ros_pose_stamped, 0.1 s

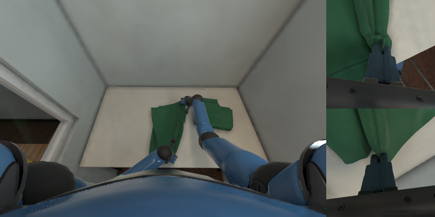R 678 -148 56, 44 37 -82, 0 91 41, 3. L 254 -53 48, 9 -20 -97, -58 -80 12, 3. Base. Head 0 57. Camera 100 0 879, 54 0 -84, 0 -100 0
right_pose: {position: {x: 0.6780, y: -0.1478, z: 0.0556}, orientation: {x: 0.048, y: 0.953, z: 0.204, w: 0.219}}
right_gripper: {position: 0.0027}
left_pose: {position: {x: 0.2538, y: -0.0527, z: 0.0476}, orientation: {x: 0.947, y: -0.301, z: 0.073, w: 0.085}}
left_gripper: {position: 0.0030}
base: {forward: 0.0000, left: 0.0000, turn_left: 0.000}
head: {pan: -0.001, tilt: 0.999}

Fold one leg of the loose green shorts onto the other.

right_pose: {position: {x: 0.6773, y: -0.1642, z: 0.0462}, orientation: {x: 0.052, y: 0.950, z: 0.221, w: 0.214}}
right_gripper: {position: 0.0057}
left_pose: {position: {x: 0.2539, y: -0.0590, z: 0.0434}, orientation: {x: 0.944, y: -0.315, z: 0.072, w: 0.072}}
left_gripper: {position: 0.0019}
base: {forward: -0.0001, left: -0.0001, turn_left: 0.000}
head: {pan: -0.002, tilt: 0.999}
